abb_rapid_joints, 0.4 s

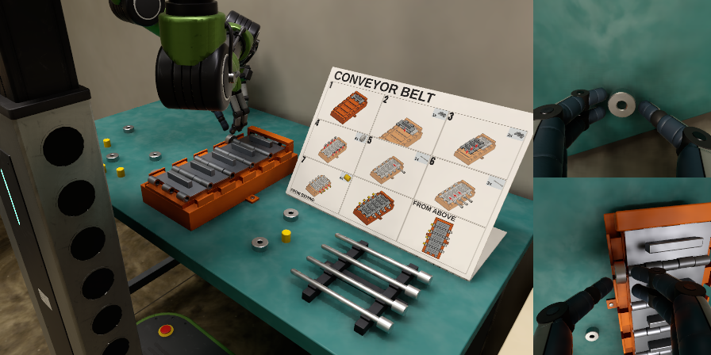R joints -34 -11 106 27 -77 122, 339 -7 942, 0 -13 -99, -1 -99 13, 20, tips 0 -19 145, 12 18 146, -12 18 146. L joints -5 22 51 -38 -61 -100, 602 231 858, -3 -4 -100, 50 86 -5, 36, tips 0 27 145, 12 -25 146, -12 -26 146. Torso joints 813. Base. Camera -366 -756 1379, 65 58 -50, 67 -75 0
T_ROB_R: MoveAbsJ [-34.0,-11.2,106.3,27.1,-76.8,122.5], vmax, fine, tool0;
T_ROB_R: g_MoveTo 19.8;
T_ROB_R: Set_thumb [0.0,-18.9,145.0];
T_ROB_R: Set_index [11.5,18.3,146.3];
T_ROB_R: Set_middle [-11.5,17.7,146.2];
T_ROB_L: MoveAbsJ [-4.8,22.0,51.1,-38.3,-61.4,-100.1], vmax, fine, tool0;
T_ROB_L: g_MoveTo 35.7;
T_ROB_L: Set_thumb [0.0,27.2,145.1];
T_ROB_L: Set_index [11.5,-25.3,146.5];
T_ROB_L: Set_middle [-11.5,-25.9,146.2];
Set_torso [812.5];
Set_base [0.0,0.0,0.0];

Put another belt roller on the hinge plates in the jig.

T_ROB_R: MoveAbsJ [-34.0,-11.0,107.7,26.9,-78.2,123.2], vmax, fine, tool0;
T_ROB_R: g_MoveTo 21.6;
T_ROB_R: Set_thumb [0.0,-20.1,145.6];
T_ROB_R: Set_index [11.5,18.3,146.4];
T_ROB_R: Set_middle [-11.5,18.4,146.4];
T_ROB_L: MoveAbsJ [-4.7,22.3,50.2,-38.5,-60.8,-99.7], vmax, fine, tool0;
T_ROB_L: g_MoveTo 14.2;
T_ROB_L: Set_thumb [0.0,13.1,142.0];
T_ROB_L: Set_index [11.5,-13.8,144.0];
T_ROB_L: Set_middle [-11.5,-15.1,144.6];
Set_base [-0.2,0.0,0.0];
